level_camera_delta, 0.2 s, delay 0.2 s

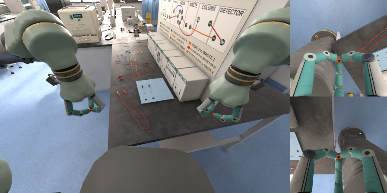R 228 301 212, 1 100 0, -32 0 -95, 11, tips 0 -13 132, 12 6 132, -11 7 132. L -193 307 233, 0 100 0, -24 0 97, 11, tips 0 14 132, 11 -6 132, -13 -6 132. Base. Head 3 45. Camera 1333, 0 71 70, 100 0 0

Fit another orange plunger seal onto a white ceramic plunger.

R502501500500500500497t500501499i497500499m501499499 L502500500500500500497t500498500i499501499m502501499 B504452505
